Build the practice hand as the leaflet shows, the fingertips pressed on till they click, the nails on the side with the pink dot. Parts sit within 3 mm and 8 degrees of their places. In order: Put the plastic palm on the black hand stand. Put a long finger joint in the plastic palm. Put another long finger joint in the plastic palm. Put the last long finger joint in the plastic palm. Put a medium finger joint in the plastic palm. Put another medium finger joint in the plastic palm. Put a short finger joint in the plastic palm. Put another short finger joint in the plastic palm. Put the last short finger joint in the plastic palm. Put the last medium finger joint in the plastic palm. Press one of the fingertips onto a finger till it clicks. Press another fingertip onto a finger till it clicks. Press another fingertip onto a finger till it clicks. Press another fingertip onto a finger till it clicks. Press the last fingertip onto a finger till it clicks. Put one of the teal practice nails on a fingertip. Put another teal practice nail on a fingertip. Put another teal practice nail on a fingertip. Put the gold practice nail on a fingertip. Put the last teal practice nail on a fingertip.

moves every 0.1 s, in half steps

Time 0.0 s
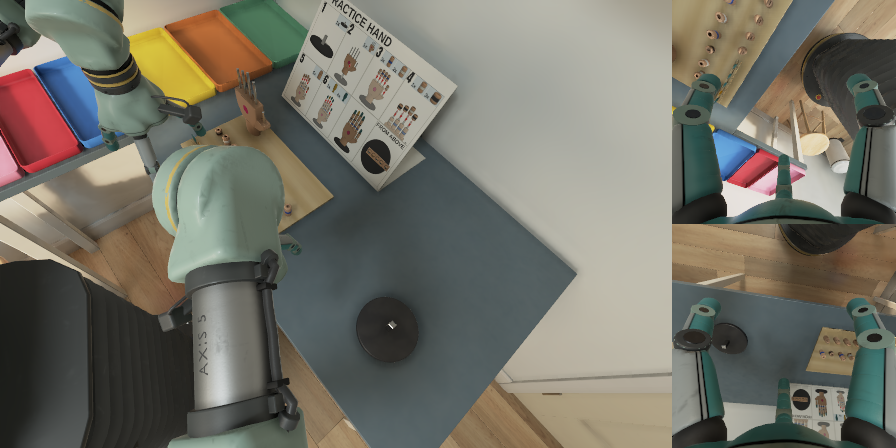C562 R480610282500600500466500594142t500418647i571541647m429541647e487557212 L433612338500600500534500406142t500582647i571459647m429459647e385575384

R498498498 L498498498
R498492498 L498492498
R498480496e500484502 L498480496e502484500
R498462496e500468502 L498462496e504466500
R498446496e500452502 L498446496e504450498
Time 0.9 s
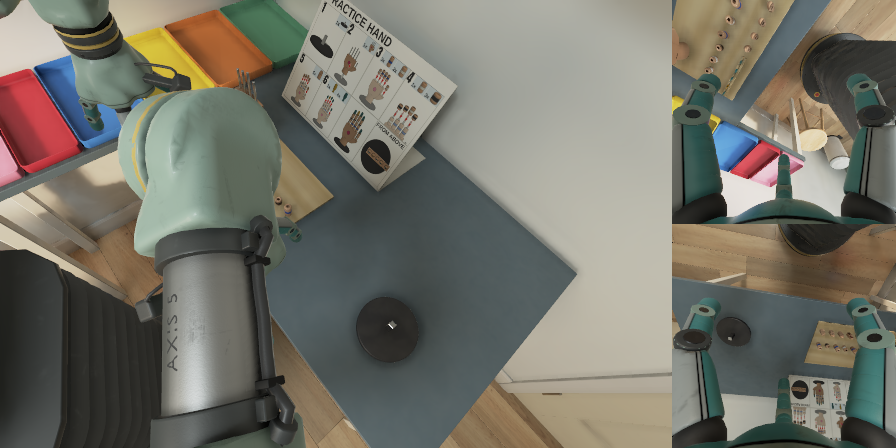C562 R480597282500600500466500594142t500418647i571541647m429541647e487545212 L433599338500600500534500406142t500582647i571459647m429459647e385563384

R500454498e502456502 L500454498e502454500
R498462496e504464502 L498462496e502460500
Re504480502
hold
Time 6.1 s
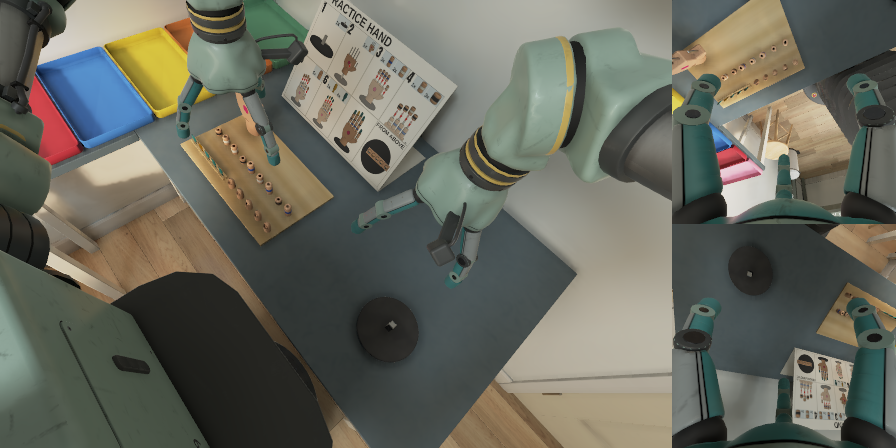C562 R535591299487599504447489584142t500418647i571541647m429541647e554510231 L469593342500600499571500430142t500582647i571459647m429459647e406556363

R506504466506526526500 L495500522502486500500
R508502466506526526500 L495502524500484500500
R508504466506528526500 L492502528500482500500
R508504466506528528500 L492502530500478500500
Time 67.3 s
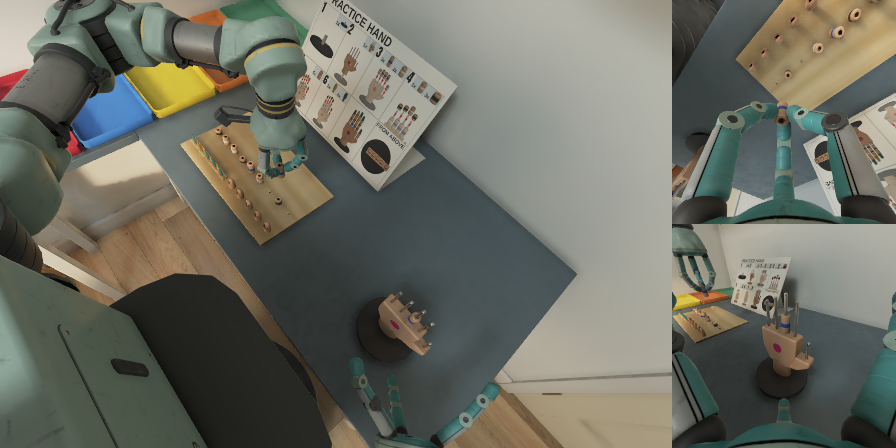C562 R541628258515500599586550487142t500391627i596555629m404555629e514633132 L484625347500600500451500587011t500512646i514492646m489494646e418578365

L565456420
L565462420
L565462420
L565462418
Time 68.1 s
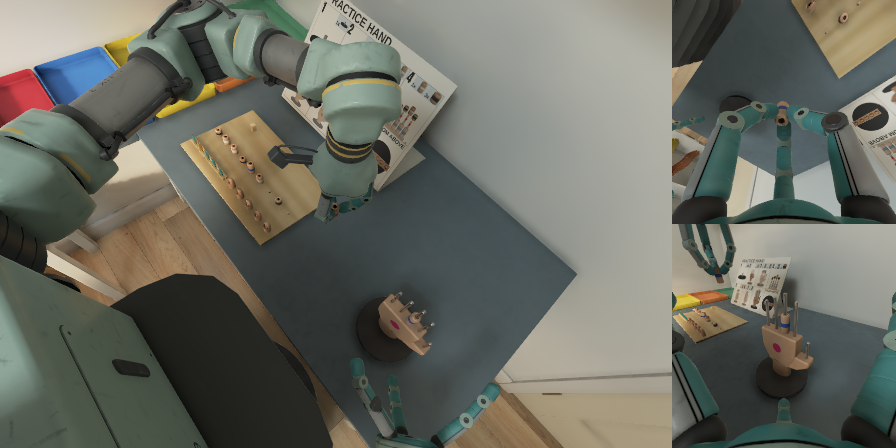C562 R541628258515500599586550487142t500391627i596555629m404555629e514633132 L510610317500600500451499587011t500512646i514492646m489494646e458571358

L567464418498500500500
L563474416
L561478416
L559484423
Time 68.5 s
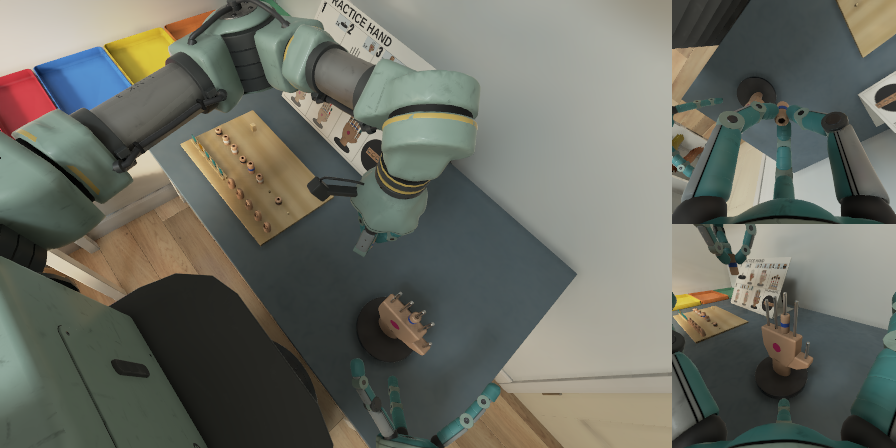C562 R541628258515500599586550487142t500391627i596555629m404555629e514632132 L523605301499600500451500587011t500512646i514492646m489494646e476565348

L556490435
L551496445t501494497i489505494m508503496
L545502453
L539504456
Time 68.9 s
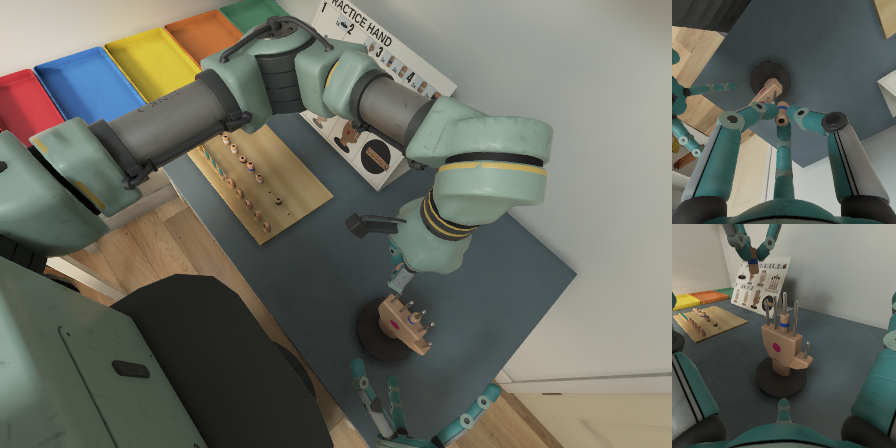C562 R541628258515500599586550487142t500391627i596555629m404555629e514632132 L534604290499600500451500587011t500512646i513492646m489494646e487564338

L534506462
L528512468
L522518473
L511520483
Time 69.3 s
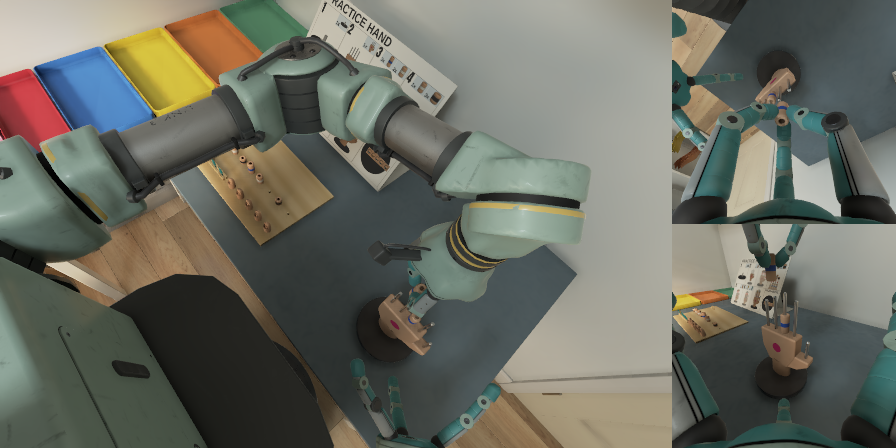C562 R541628258515500599586550487142t500391627i596555629m404555629e514632132 L540607283499600500451500587011t500512646i513492646m488493646e493565332

L504518492
L500514498
L498510500
L498506500
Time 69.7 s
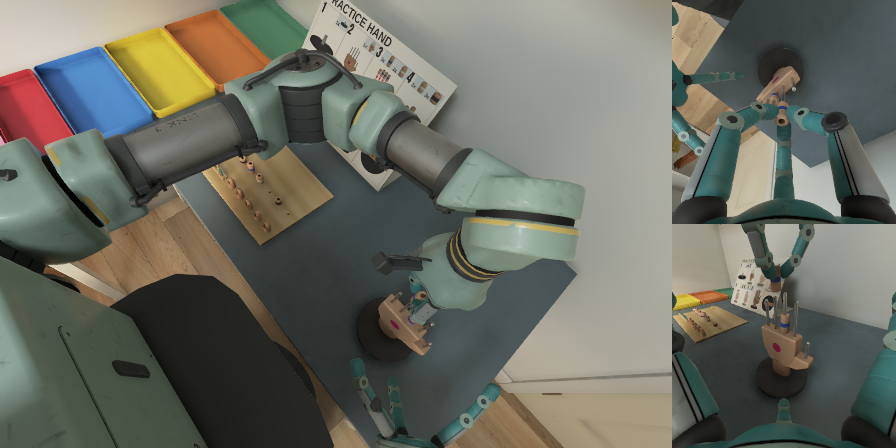C562 R541628258515500599586550487142t500391627i596555629m404555629e514632132 L541610282500600500451500587011t500512646i513492646m488493646e494567331

hold
hold
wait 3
L494496502i490507494m509503496
hold
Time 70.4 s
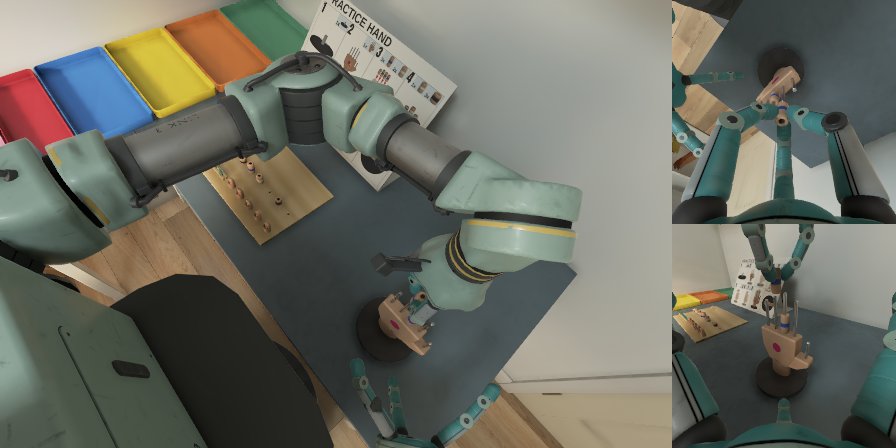C562 R541628258515500599586550487142t500391627i596555629m404555629e514632132 L541611282500600500451500587011t500512646i513492646m488493646e494568331

hold
hold
hold
L496500500
L496504502
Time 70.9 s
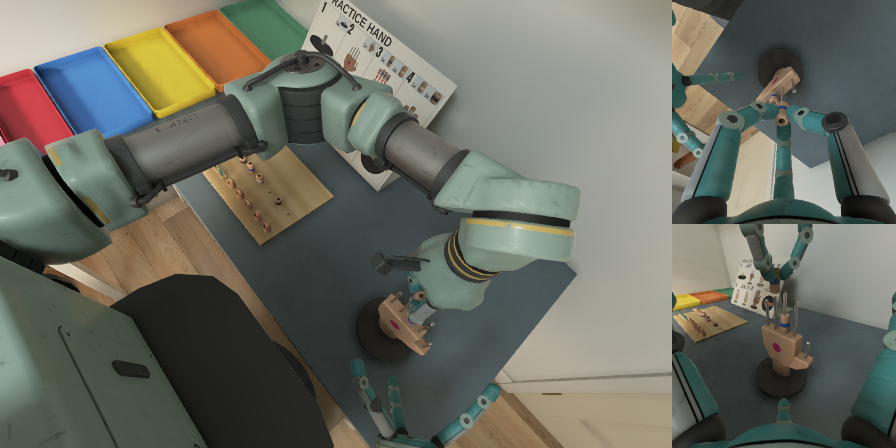C562 R541628258515500599586550487142t500391627i596555629m404555629e514632132 L541611282500600500451500587011t500512646i513492646m489493646e493568331

L494506502
L496504502
L496502500
L498504500
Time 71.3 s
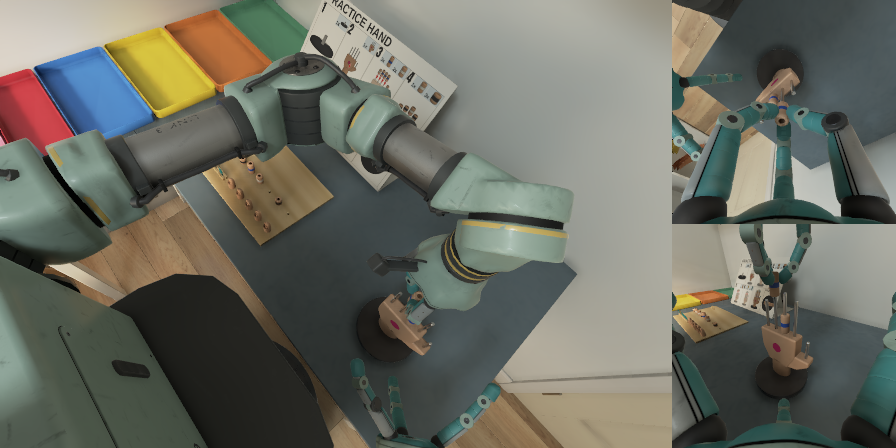C562 R541628258515500599586550487142t500391627i596555629m404555629e514632132 L541612282500600500451500587011t500512646i513492646m489493646e493569331

L496506498
L496508498
L496508500
L496508500
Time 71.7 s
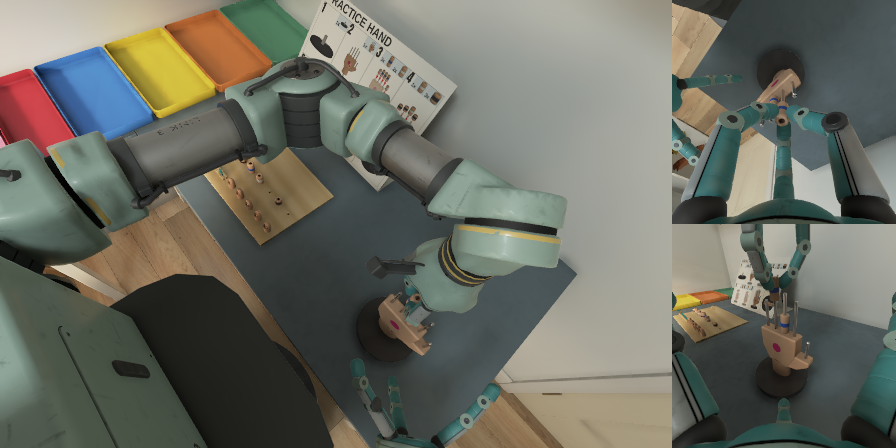C562 R541628258515500599586550487142t500391627i596555629m404555629e514632132 L541614282500600500451500587011t500512646i513492646m489493646e493570331

L496510502t501494497i489505494
L496510500
L496510500
L498508500
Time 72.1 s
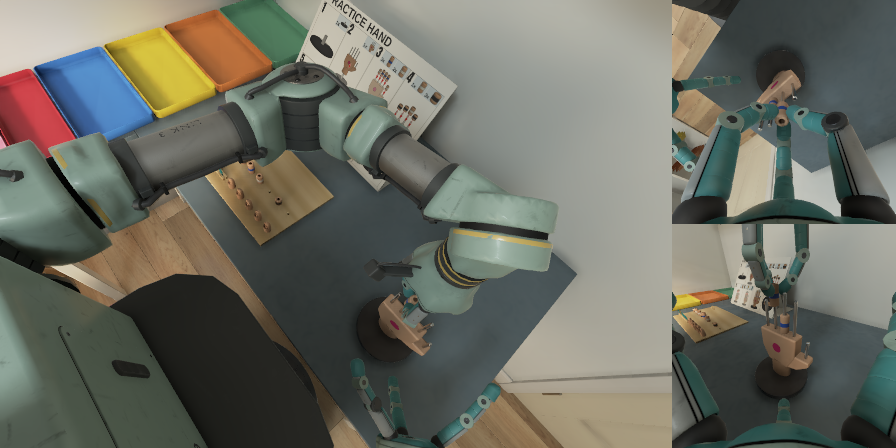C562 R541628258515500599586550487142t500391627i596555629m404555629e514632132 L540616282500600500451500587011t500512646i513492646m489493646e493572331

L498508502
L498508502
hold
hold
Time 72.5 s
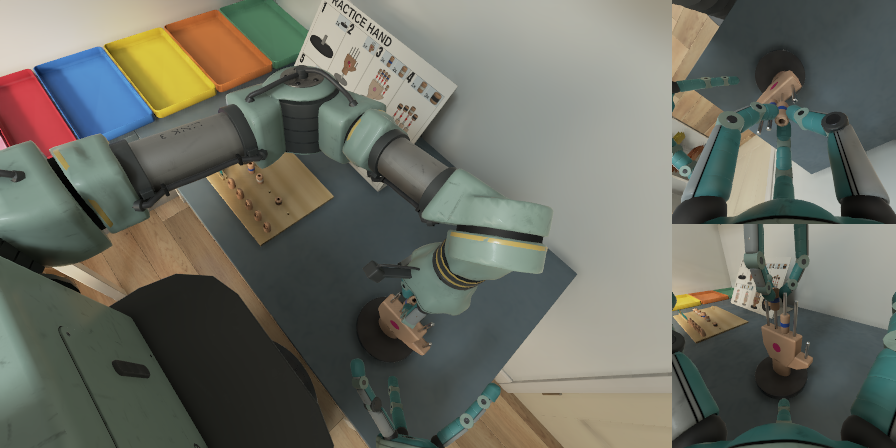C562 R541628258515500599586550487142t500391627i596555629m404555629e514632132 L541618282500600500451500587011t500512646i513492646m489493646e493573331

L496498500
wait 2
Lt501496498i492505496m506503497
Lt500499499i497502499m502501499
Lt500501500i501500500m499500500
Lt500502500i502499500m498499500
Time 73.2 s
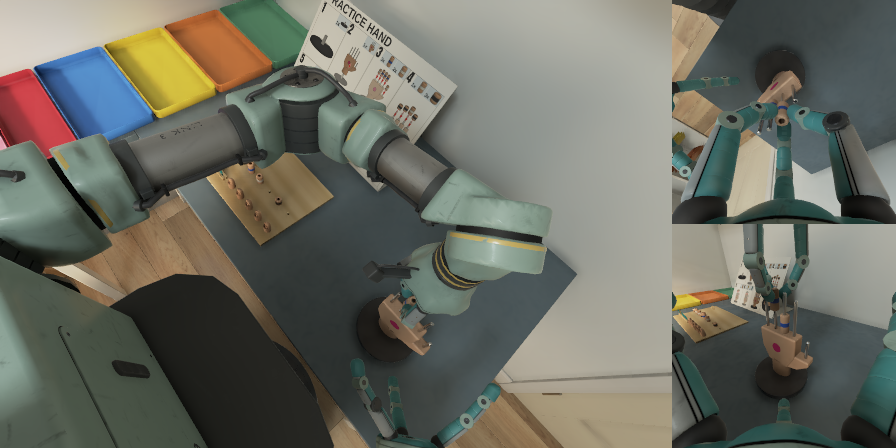C562 R541628258515500599586550487142t500391627i596555629m404555629e514632132 L541618282500600500451500587013t500513646i514491646m487493647e493573332

Lt500503500i503498500m497498500
Lt500504500i503498500m497497500
Lm497498500
Lt500504500i501500500
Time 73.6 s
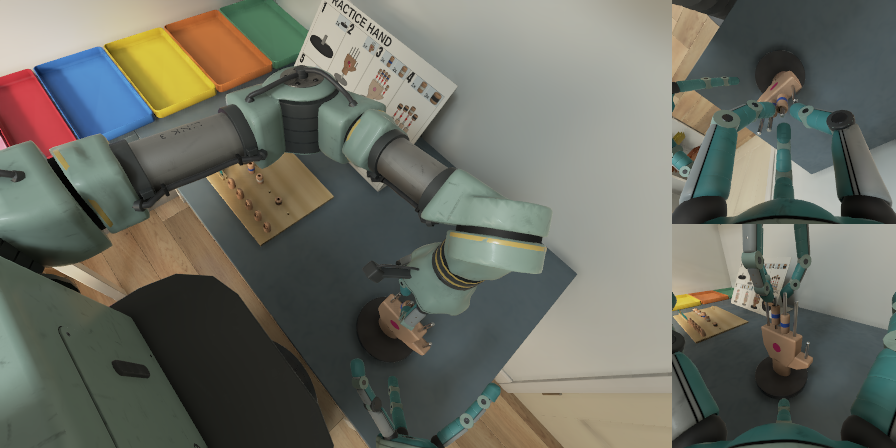C562 R541628258515500599586550487142t500391627i596555629m404555629e514632132 L541618282500600500451500587021t500517646i517490646m484491647e493573332

hold
hold
Lt500501500
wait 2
L496492500t500502500i501499500m498499500
L496484500
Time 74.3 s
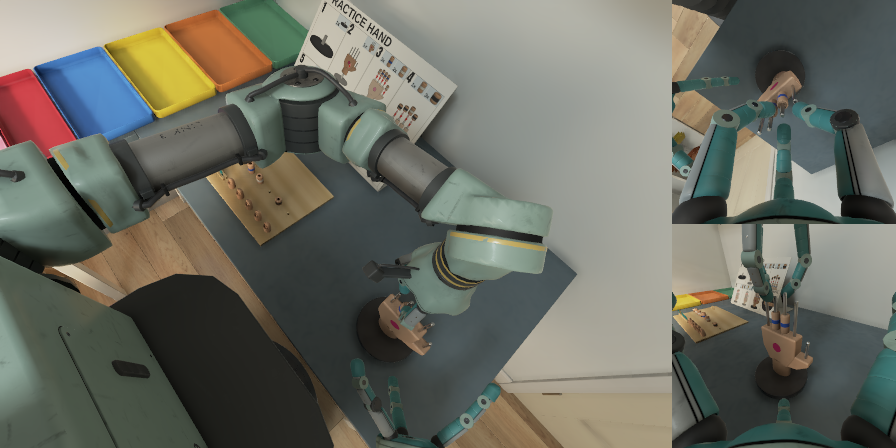C562 R541628258515500599586550487142t500391627i596555629m404555629e514632132 L540617282500600500451500587024t500520646i518490646m483490647e493573332

L496472500
L496462502e502484498
Re504504502 L489454509e498476506
L479454523
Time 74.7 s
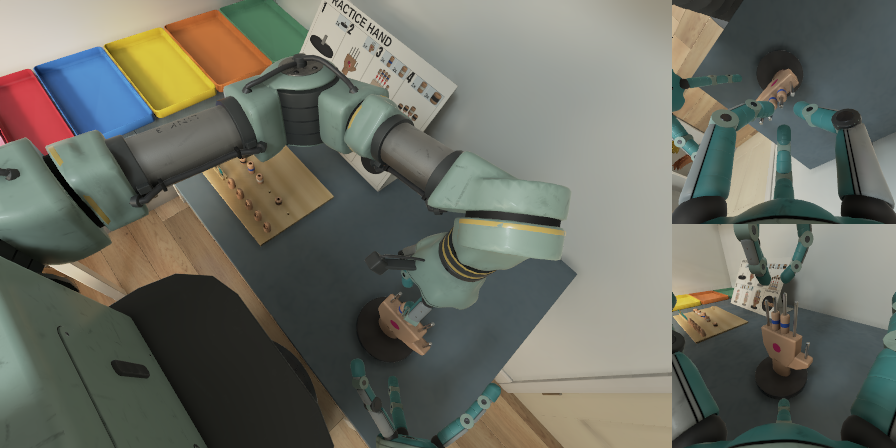C562 R541628258515500599586550487142t500391627i596555629m404555629e515632132 L540611283500600500451500587026t500521646i518489646m482489647e493570332

L459472546
L440490564
L427504578500498500500
L421510581
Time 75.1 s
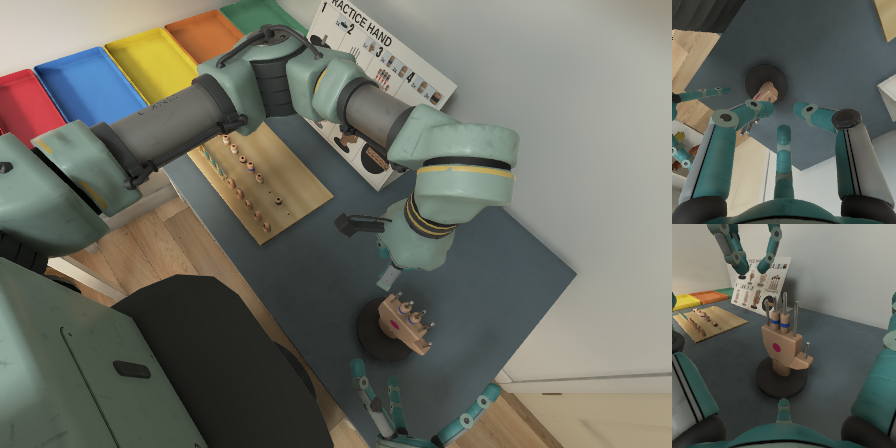C562 R541628258515500599586550487142t500391627i596555629m404555629e515633132 L529609295500600500450500587026t500521646i518489646m482489647e483568342

L421512581
L423516581
L425520582
L425524582
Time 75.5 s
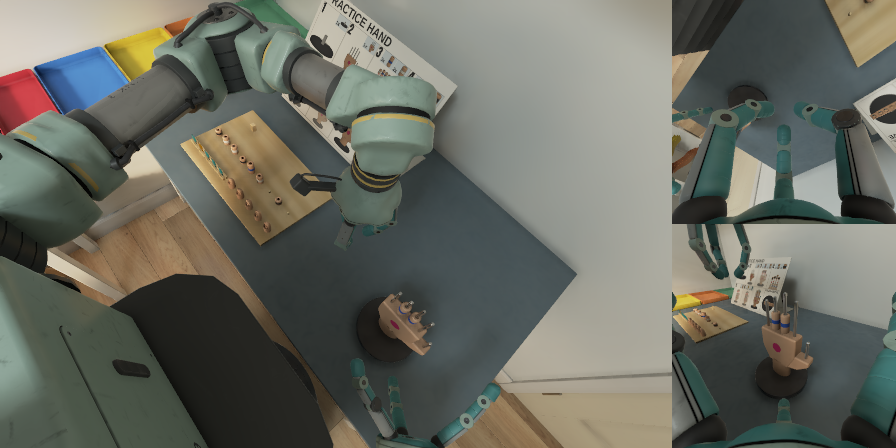C562 R541628258515500599586550487142t500391627i596555629m404555629e515633132 L515613311500600500450500587026t500521646i518489646m482489647e466571354

L423526583
L423526585502498500500
L425524586
L427524584
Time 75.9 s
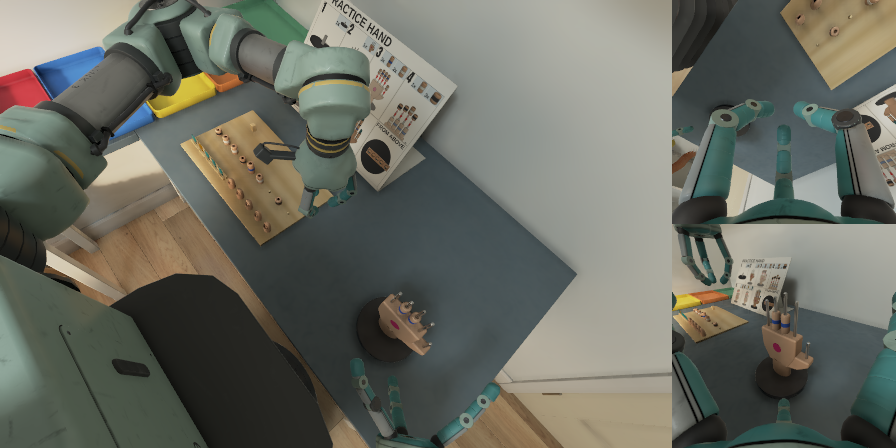C562 R541628258515500599586550487142t500391627i596555629m404555629e515633132 L501618327500600500449500586026t500521646i518489646m482489647e445573362

L427524584
L427526584500498502500
L427524584
L427520584500498500500
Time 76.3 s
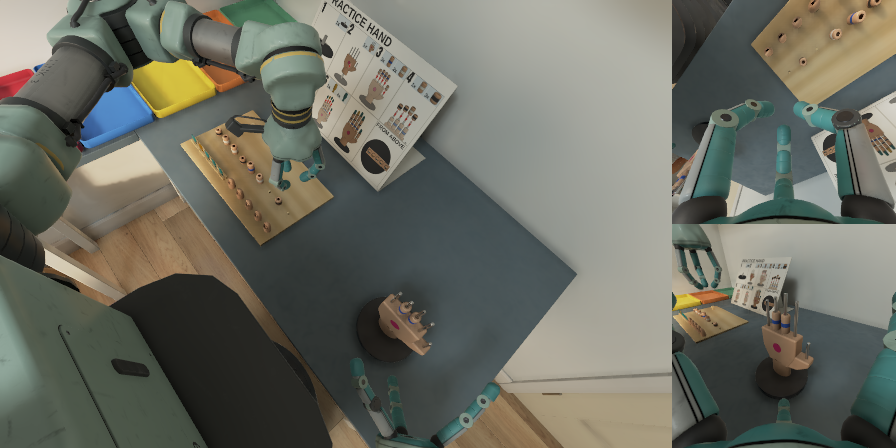C562 R541628258515500599586550487142t500391627i596555629m404555629e515633132 L487623343500600500449500586026t500521646i518489646m482489647e424575365

L425522586
L423526585
L423530583
L425534582
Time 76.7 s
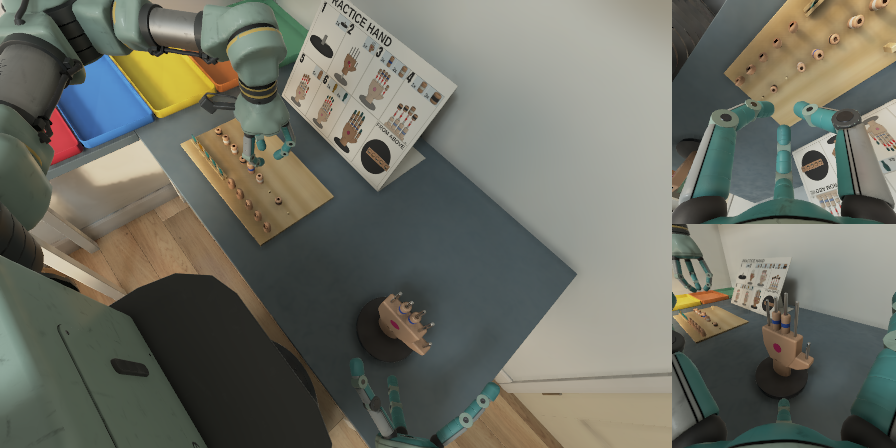C562 R541628258515500599586550487142t500391627i596555629m404555629e515633132 L473629359500600499448501586026t500521646i518489646m482489647e405575364

L433542578
L444552571502498500500
L457560551
L470564532
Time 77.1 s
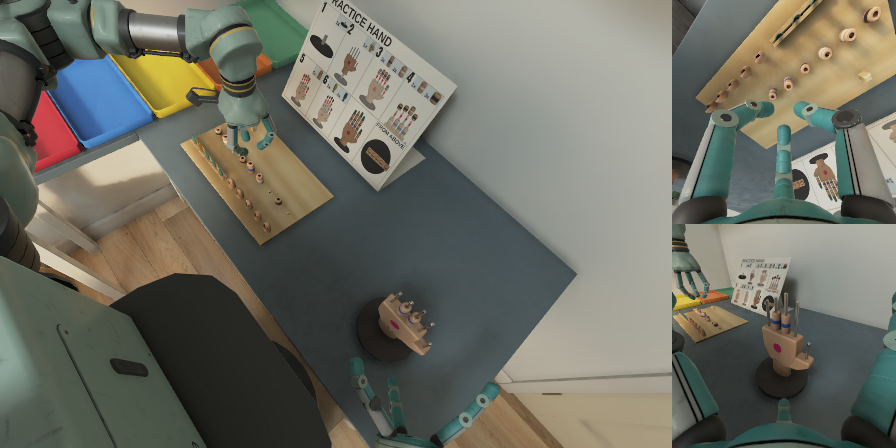C562 R541628258515500599586550487142t500391627i596555629m404555629e515633132 L463639372500600500448500585026t500521646i518489646m482489647e394577361

L481562515
L490556507
L494546502
L498536500
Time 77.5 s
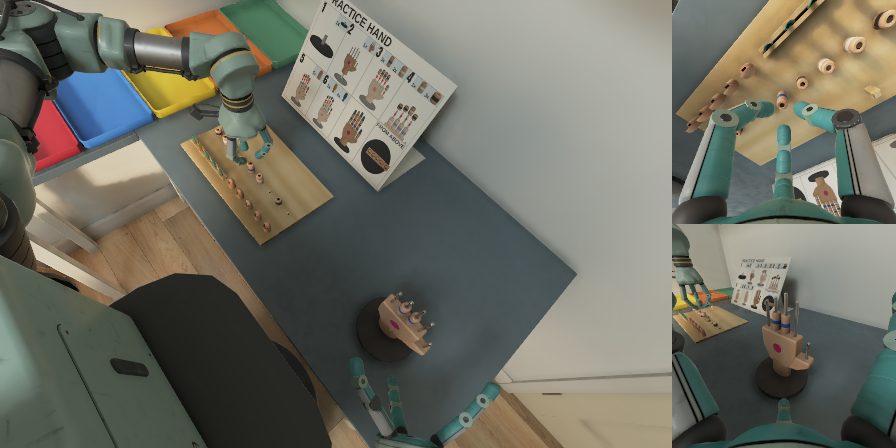C562 R541628258515500599586550487142t500391627i596555629m404555629e515633132 L461650373500600500448500585026t500521646i518489646m482489647e392581360

L498524498
L500514498
hold
L500500498
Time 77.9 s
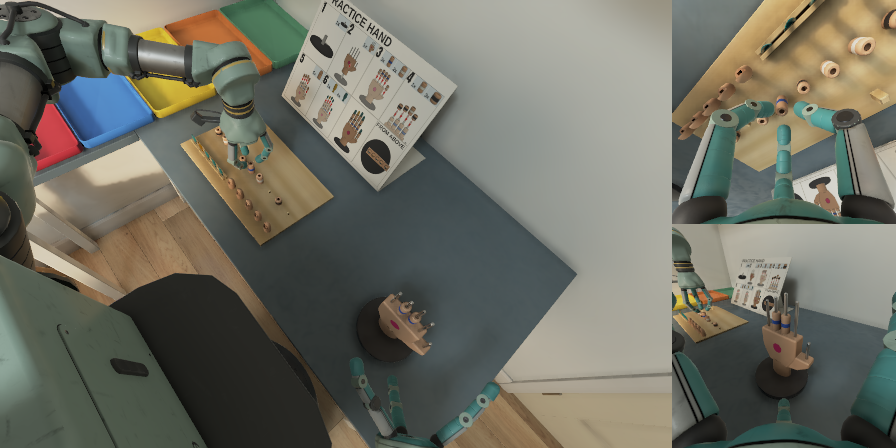C562 R541628258515500599586550487142t500391627i596555629m404555629e515633132 L461653373500600500448500585026t500521646i518489646m482489647e393582359

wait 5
L502496496
hold
hold
hold
L498500496
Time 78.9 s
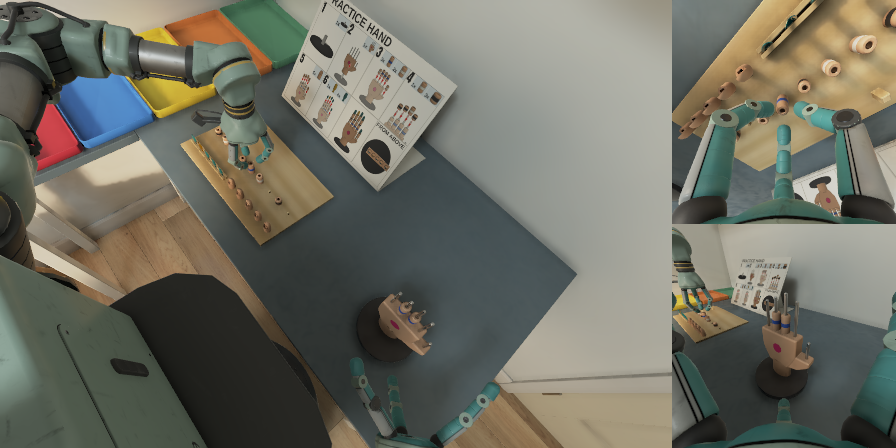C562 R541628258515500599586550487142t500391627i596555629m404555629e515633132 L461653373500600500448500585026t500521646i518489646m482489647e393582360

L498504496
L498510496
L498516496
L498518496
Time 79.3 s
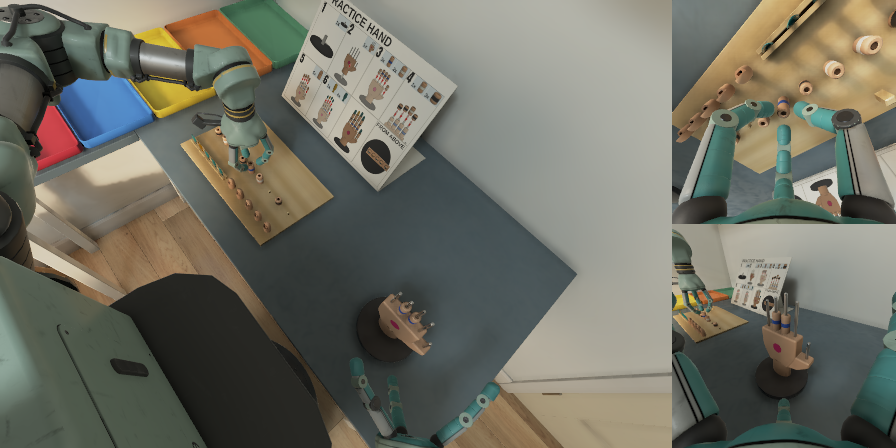C562 R541628258515500599586550487142t500391627i596555629m404555629e515633132 L461655373500600500448500585026t500521646i518489646m482489647e393583359

L498516496
L500510498
L500506498
hold
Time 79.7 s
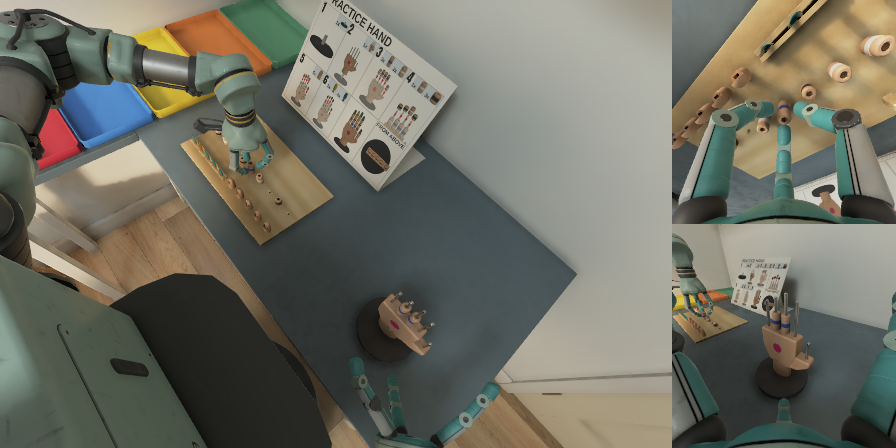C562 R541628258515500599586550487142t500391627i596555629m404555629e515633132 L461658373500600500448500585026t500521646i518489646m482489647e393584359

hold
hold
Lt500496500i497502500m504502500
Li496502500
Lt500496500i496502500m504503500
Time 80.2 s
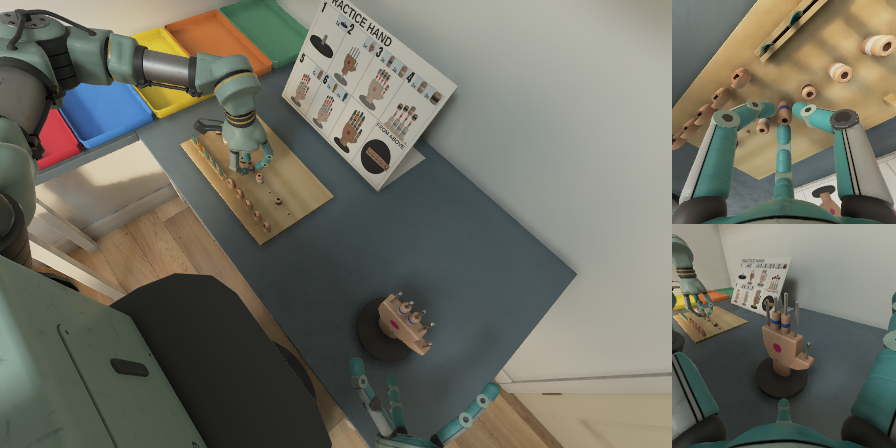C562 R541628258515500599586550487142t500391627i596555629m404555629e515633132 L461658373500600500448500585022t500519646i517490646m484491647e393584359

Lt500496500i496503500m505503500
Lt500496500i496503500m505503500
Lt500496500i496503500m505503500
Lt500499500i499500500m501501499
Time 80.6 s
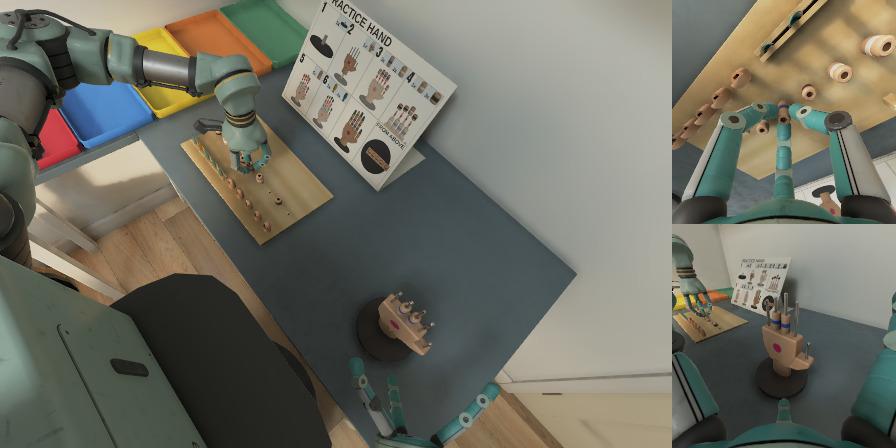C562 R541628258515500599586550487142t500391627i596555629m404555629e515633132 L461658373500600500448500585013t500515647i513493647m488493648e393584359

Lt500496498i494503497m506503496
Lt500492496i489506494m511506493
Lt500489494i486508491m514508491
L500498498500502500500t500490495m513507493
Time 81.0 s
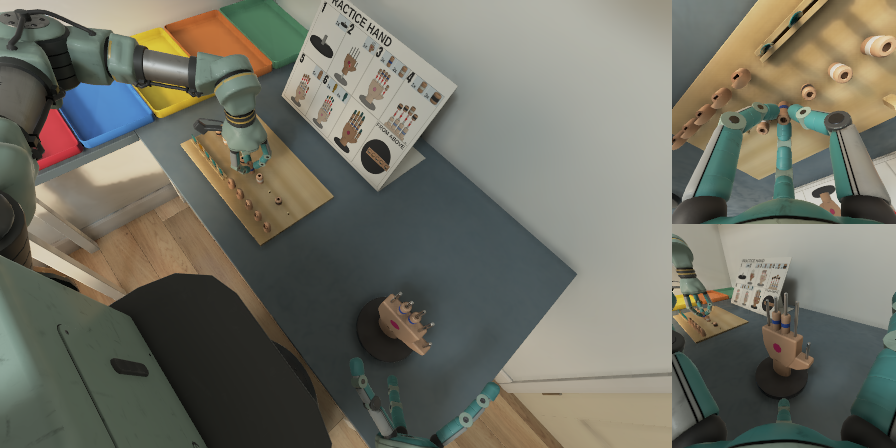C562 R541628258515500599586550487142t500391627i596555629m404555629e515633132 L461658373500600500448500585011t500514646i512493646m489494646e393584359

hold
hold
L498492498t500494497i491505495m509504496
L498486498
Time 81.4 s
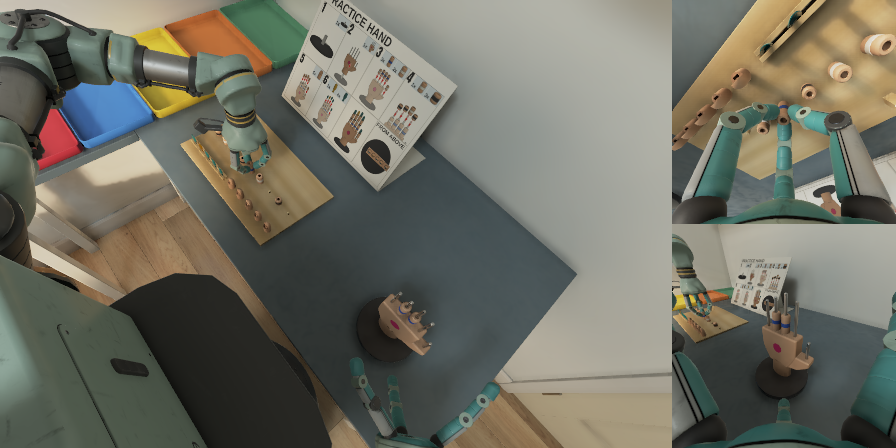C562 R541628258515500599586550487142t500391627i596555629m404555629e515633132 L461658373500600500448500586011t500514646i512493646m489494646e393584359

L498476498i491506495
L500468498
L500458498
L502450496
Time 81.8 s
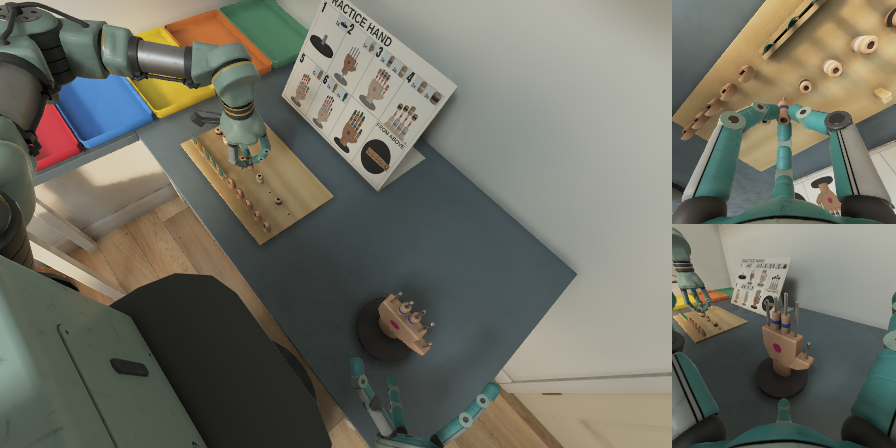C562 R541628258515500599586550487142t500391627i596555629m404555629e515633132 L461652373500600500448500586011t500514646i512493646m489494646e393582359

L504440496
L506430494
L511420485
L518414473
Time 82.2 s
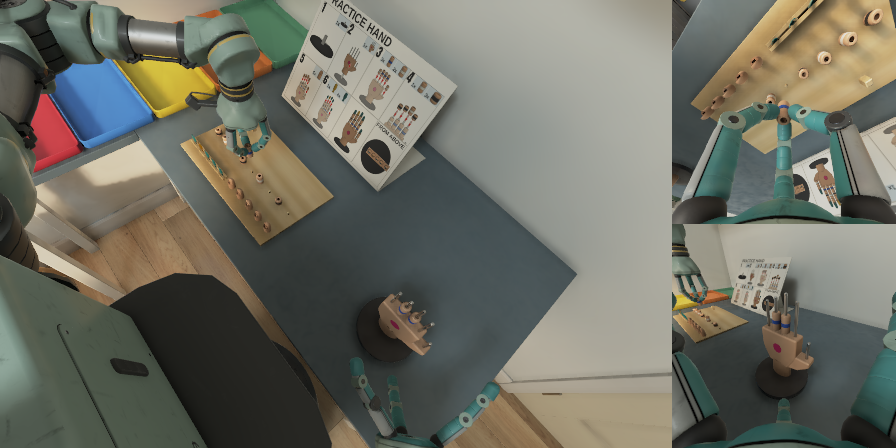C562 R541628258515500599586550487142t500391627i596555629m404555629e515633132 L462639371500600500448500586011t500514646i513493646m489494646e393578360

L531418458498504500500
L543426445498510500500m510503495
L558440429500514500500
L565450420500516500500
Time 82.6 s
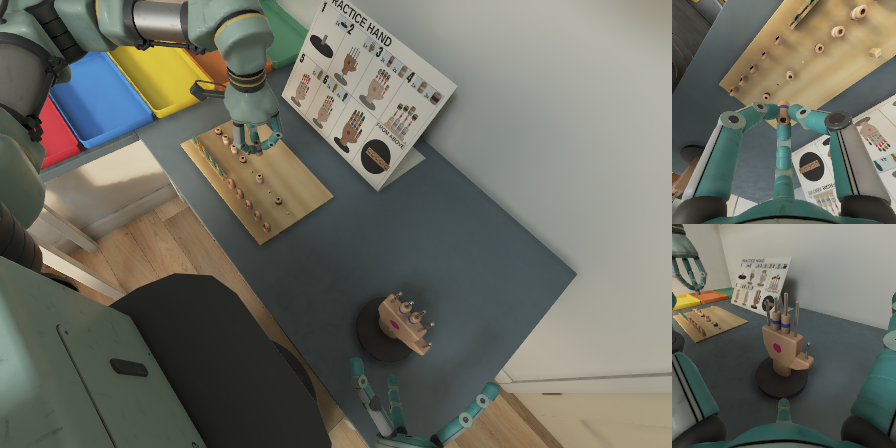C562 R541628258515500599586550487142t500391627i596555629m404555629e515633132 L471626360501600500454500589011t500514646i513493646m489494646e400575362

L569458414500516500500
L569462414500516500500
L571462412500516500500m508504496
L573460412498514500500
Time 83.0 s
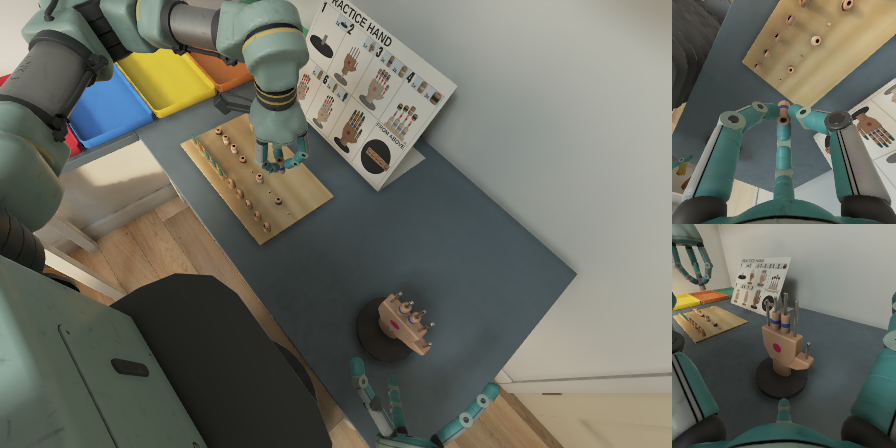C562 R541628258515500599586550487142t500391627i596555629m404555629e515633132 L485619344500600500463500593011t500514646i513493646m489494646e417573365

L576462410498514500500
L576464410498516500500
L575464414500516500500
L575462416500516500500
